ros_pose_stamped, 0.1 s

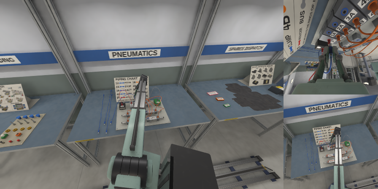R 264 -675 134, 31 47 -83, -83 56 0, 10. Base. Camera -22 87 852, 20 -73 -65, -96 -27 0
pose: {position: {x: 0.2643, y: -0.6752, z: 0.1340}, orientation: {x: -0.450, y: 0.844, z: 0.139, w: 0.256}}
gripper: {position: 0.0103}
base: {forward: 0.0000, left: 0.0000, turn_left: 0.000}

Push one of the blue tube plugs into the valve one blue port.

pose: {position: {x: 0.2662, y: -0.6819, z: 0.1060}, orientation: {x: -0.443, y: 0.845, z: 0.138, w: 0.266}}
gripper: {position: 0.0000}
base: {forward: 0.0000, left: -0.0001, turn_left: 0.000}
